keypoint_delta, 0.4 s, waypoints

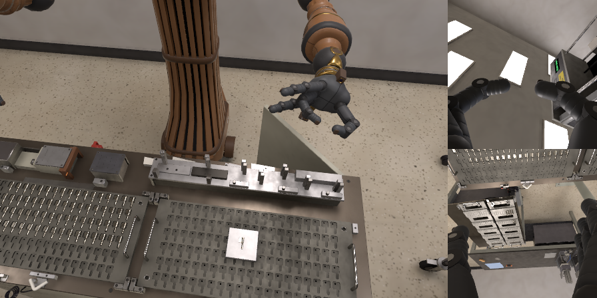R -531 456 416, -4 94 -34, 99 -1 -13, 126, tips 0 -75 145, 23 74 147, 0 74 147, -23 74 147. L 183 486 363, -24 -19 -95, 90 33 -29, 26, tips 0 23 129, 23 -103 129, 0 -21 131, -23 -103 129. Camera 1758, -2 84 55, 100 2 0

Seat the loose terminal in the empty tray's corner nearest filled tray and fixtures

R500500500 L480533456547573503609514475t500500500i500501501m500500500r500501501
